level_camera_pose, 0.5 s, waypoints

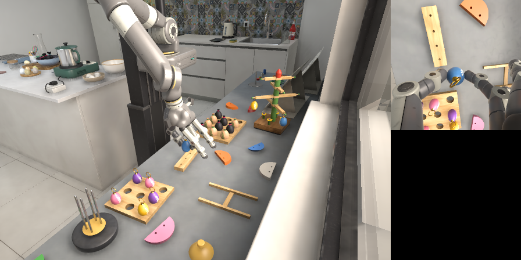R -53 504 821, 17 98 12, 81 -7 -59, 32, tips 0 -29 176, 30 105 171, 0 26 178, -30 106 171. Base. Camera 1451, -2 48 88, 100 3 0
R487626455517598512581493441032t500500500i500500500m500500500r500500500 B500500500

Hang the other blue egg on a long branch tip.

R509622483504600505600497497017t500504499i500500499m500494498
